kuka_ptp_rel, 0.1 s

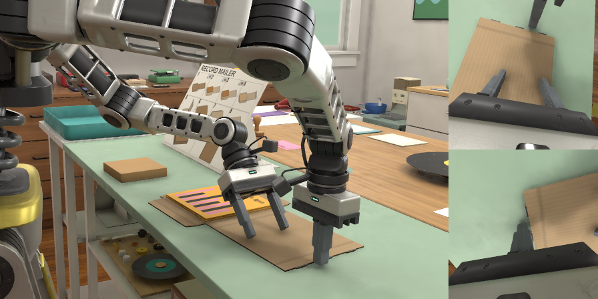R joints 84 32 -121 77 -87 57 32, 491 -206 19, -1 0 -100, -23 97 0, 0. L joints 41 17 -65 81 62 -51 -29, 457 -62 21, 15 -63 -77, -97 -23 0, 70. Torso joints 468. Base. Camera 37 -927 402, 35 91 -23, 94 -35 2

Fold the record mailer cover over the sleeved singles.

R: PTP_REL {A1 -0.36, A2 -0.51, A3 0.01, A4 -0.35, A5 -0.02, A6 -0.14, A7 0.23}
L: PTP_REL {A1 -0.18, A2 -0.53, A3 -0.07, A4 -1.48, A5 0.41, A6 0.59, A7 -1.09}
